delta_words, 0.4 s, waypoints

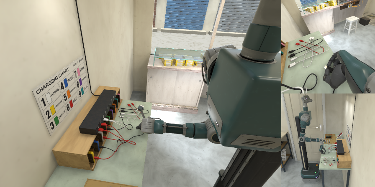R 19 710 714, -56 74 37, 73 22 64, 4, tips 19 33 107, 19 59 109, 6 45 63, -10 43 56, -22 42 51. Base. Camera 731, 2 54 84, 100 -3 0

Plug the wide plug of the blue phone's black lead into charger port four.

R down 17 near 5 cw 8 tipright 15 close 4t500508496i501493496m500499501r500501499l500500500 B500500500
